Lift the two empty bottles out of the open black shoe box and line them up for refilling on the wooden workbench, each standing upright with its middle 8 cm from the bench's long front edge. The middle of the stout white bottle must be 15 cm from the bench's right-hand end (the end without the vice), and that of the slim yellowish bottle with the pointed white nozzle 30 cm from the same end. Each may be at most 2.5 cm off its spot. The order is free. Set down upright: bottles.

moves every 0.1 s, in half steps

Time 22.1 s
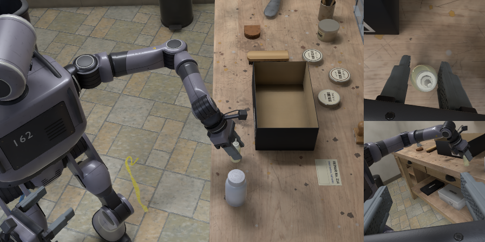C549 R402744407560507580580506440094e324791389 L524794480549587490479500402038e474752553

hold
L500500500500500500510
hold
hold
hold
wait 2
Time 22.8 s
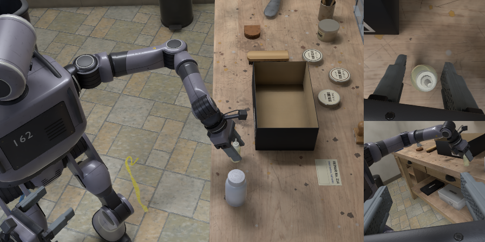C549 R402744407560507580580506440094e324791389 L524794480549587490479500402048e474752553

L500496500500500500516
L492486501
L480472504500500498500
L469458507500500496500
L461448510497500494519
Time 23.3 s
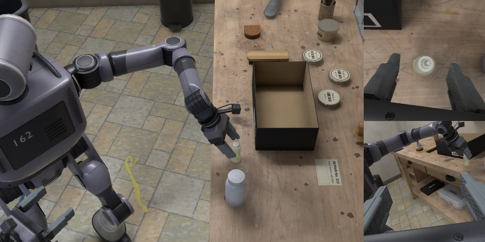C549 R402744407560507580580506440094e324791389 L519787481551586489479500402079e473750555

L453444513497500486500
L449446511496500478511
L451452511496500478500
L455462511496500480500
L463472508496500484500
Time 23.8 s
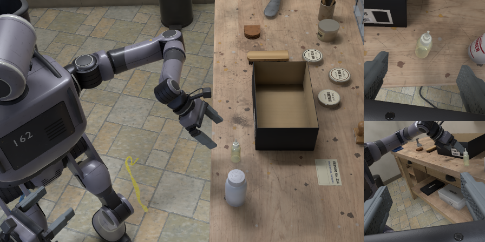C549 R402744407560507580580506440094e324791389 L507775484564575486478500402094e471748561

L471480507497498490500
L484490504
L496498500500500498500
L500500500
hold
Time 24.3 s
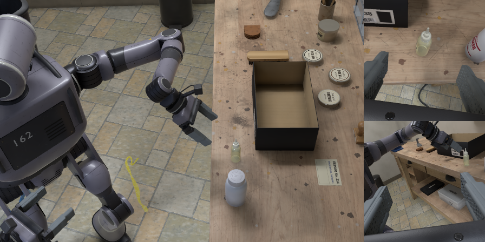C549 R402744407560507580580506440094e324791389 L503772485568571485479500402094e471748562

hold
hold
hold
hold
hold
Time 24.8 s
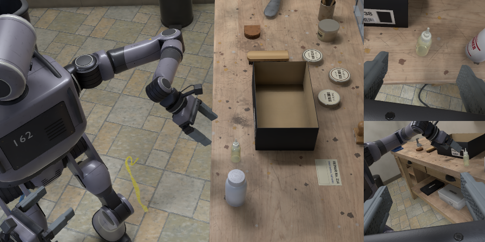C549 R402744407560507580580506440094e324791389 L503772485568571485479500402094e471748562

hold
hold
hold
hold
hold
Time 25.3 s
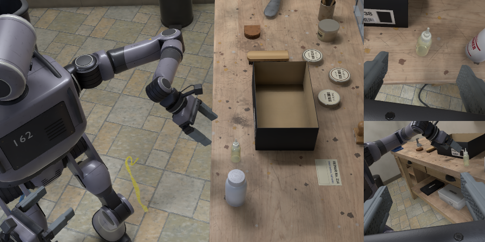C549 R402744407560507580580506440094e324791389 L503772485568571485479500402094e471748562

done
